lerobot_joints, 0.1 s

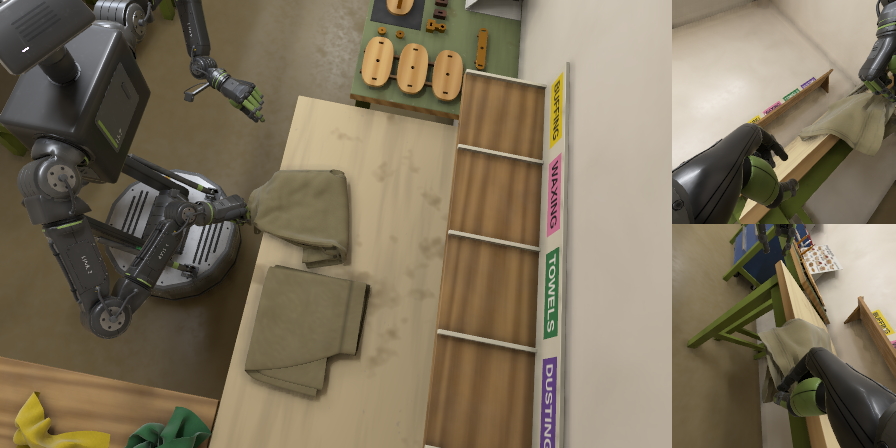R joints 39 51 -78 130 9 -55 29, 381 -96 776, 36 -9 -93, 57 81 14, 0, tips 15 40 125, 16 53 126, 6 45 62, -10 43 56, -22 42 51. L joints 9 78 -71 127 -88 -48 132, 356 213 830, 70 -31 -64, -56 32 -76, 16, tips 15 -25 124, 16 -69 126, 6 -44 74, -10 -40 66, -21 -39 60. Torso joints 380. Base. Camera 651 -554 2102, 0 35 -94, 98 18 7
{"right_j1.pos": 39.0, "right_j2.pos": 50.7, "right_j3.pos": -78.1, "right_j4.pos": 129.7, "right_j5.pos": 8.9, "right_j6.pos": -55.0, "right_j7.pos": 29.2, "right_grip.pos": 0, "right_thumb_x.pos": 14.5, "right_thumb_y.pos": 40.1, "right_thumb_z.pos": 125.2, "right_index_x.pos": 16.3, "right_index_y.pos": 52.9, "right_index_z.pos": 126.0, "right_middle_x.pos": 6.5, "right_middle_y.pos": 45.2, "right_middle_z.pos": 62.5, "right_ring_x.pos": -10.2, "right_ring_y.pos": 43.1, "right_ring_z.pos": 55.9, "right_little_x.pos": -21.9, "right_little_y.pos": 41.6, "right_little_z.pos": 50.7, "left_j1.pos": 9.1, "left_j2.pos": 78.0, "left_j3.pos": -71.4, "left_j4.pos": 127.3, "left_j5.pos": -88.4, "left_j6.pos": -47.8, "left_j7.pos": 132.5, "left_grip.pos": 17, "left_thumb_x.pos": 14.9, "left_thumb_y.pos": -24.7, "left_thumb_z.pos": 124.3, "left_index_x.pos": 15.5, "left_index_y.pos": -68.8, "left_index_z.pos": 125.6, "left_middle_x.pos": 5.9, "left_middle_y.pos": -43.5, "left_middle_z.pos": 74.4, "left_ring_x.pos": -9.7, "left_ring_y.pos": -39.9, "left_ring_z.pos": 66.3, "left_little_x.pos": -21.4, "left_little_y.pos": -38.8, "left_little_z.pos": 59.7, "t1.pos": 379.9, "forward.pos": 0.0, "left.pos": 0.0, "turn_left.pos": 0.0}

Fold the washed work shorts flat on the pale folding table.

{"right_j1.pos": 39.0, "right_j2.pos": 50.7, "right_j3.pos": -78.1, "right_j4.pos": 129.7, "right_j5.pos": 8.9, "right_j6.pos": -55.0, "right_j7.pos": 29.2, "right_grip.pos": 0, "right_thumb_x.pos": 15.8, "right_thumb_y.pos": 53.9, "right_thumb_z.pos": 120.7, "right_index_x.pos": 18.1, "right_index_y.pos": 40.1, "right_index_z.pos": 121.3, "right_middle_x.pos": 6.5, "right_middle_y.pos": 45.0, "right_middle_z.pos": 63.1, "right_ring_x.pos": -10.7, "right_ring_y.pos": 43.5, "right_ring_z.pos": 55.5, "right_little_x.pos": -21.3, "right_little_y.pos": 41.1, "right_little_z.pos": 51.3, "left_j1.pos": 9.1, "left_j2.pos": 78.0, "left_j3.pos": -71.4, "left_j4.pos": 127.3, "left_j5.pos": -88.4, "left_j6.pos": -47.8, "left_j7.pos": 132.5, "left_grip.pos": 17, "left_thumb_x.pos": 14.9, "left_thumb_y.pos": -24.7, "left_thumb_z.pos": 124.3, "left_index_x.pos": 15.5, "left_index_y.pos": -68.7, "left_index_z.pos": 125.6, "left_middle_x.pos": 5.9, "left_middle_y.pos": -43.5, "left_middle_z.pos": 74.4, "left_ring_x.pos": -9.7, "left_ring_y.pos": -39.9, "left_ring_z.pos": 66.3, "left_little_x.pos": -21.4, "left_little_y.pos": -38.8, "left_little_z.pos": 59.7, "t1.pos": 379.9, "forward.pos": 0.0, "left.pos": 0.0, "turn_left.pos": 0.0}
